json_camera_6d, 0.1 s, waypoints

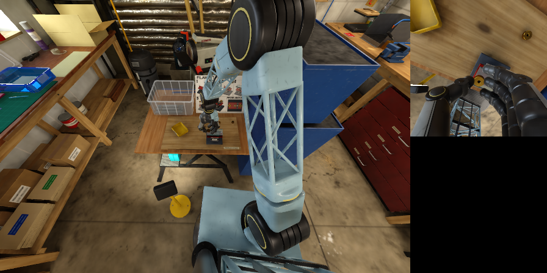R 23 -48 936, 1 57 82, 92 -32 22, 19, tips 0 -21 175, 30 16 176, 0 21 178, -30 14 176. Camera 870, 0 -57 -82
{"arm": {"position": [0.023, -0.048, 0.936], "rotation": [-0.384, -0.754, 0.533, 0.923, -0.317, 0.216], "gripper": 0.019, "thumb": [0.000, -0.021, 0.175], "index": [0.030, 0.016, 0.176], "middle": [0.000, 0.021, 0.178], "ring": [-0.030, 0.014, 0.176]}}

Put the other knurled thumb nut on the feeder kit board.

{"arm": {"position": [0.025, -0.048, 0.937], "rotation": [-0.755, -0.538, 0.375, 0.656, -0.617, 0.435], "gripper": 0.004, "thumb": [0.000, -0.011, 0.171], "index": [0.030, 0.017, 0.176], "middle": [0.000, 0.013, 0.176], "ring": [-0.030, 0.013, 0.176]}}
